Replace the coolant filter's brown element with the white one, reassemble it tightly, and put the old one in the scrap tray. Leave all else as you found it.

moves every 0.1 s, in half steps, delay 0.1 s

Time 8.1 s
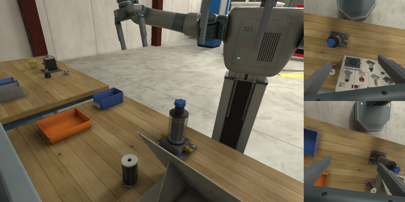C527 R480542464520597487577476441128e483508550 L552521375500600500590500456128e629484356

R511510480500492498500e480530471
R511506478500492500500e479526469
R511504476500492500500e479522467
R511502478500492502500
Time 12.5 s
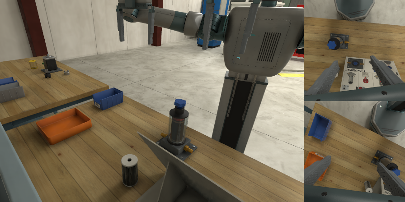C527 R483532448500600500590500455128e473501524 L548529379500600500583500444077e627483358

L448614560500554502500e448534521
L446616558500554502500e440558520
L446618558500556502500e437572523
L448616558500556502500
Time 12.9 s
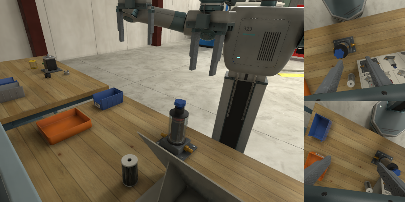C527 R482532448500600500590500455128e473501524 L538549389501600500561500421062e618490362

L451612557500552502500
L457602552500548502500
L467582541500538502500
L480560527500528502500
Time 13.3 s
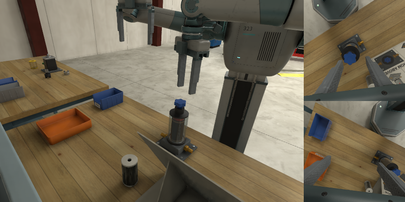C527 R482532448500600500590500455128e473501524 L530567398501600500535500406062e609502366

L490534514500516502500
hold
hold
hold
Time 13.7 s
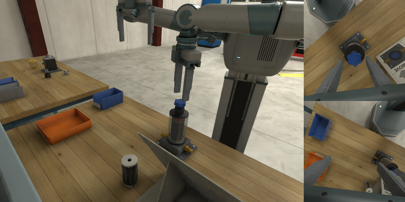C527 R483532448500600500590500455128e473501524 L528572399500600500528500404062e608505367

hold
R502498502 L504498501
L504502501
L502520502500502500500
L500542500
L500554500
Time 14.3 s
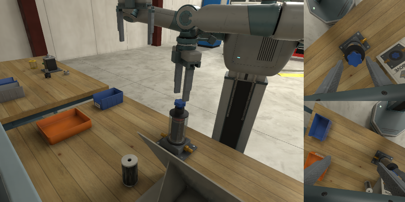C527 R483532448500600500590500455128e473501524 L528574399500600500528500404062e607507367

L500552500
L502534502
L504516501
hold
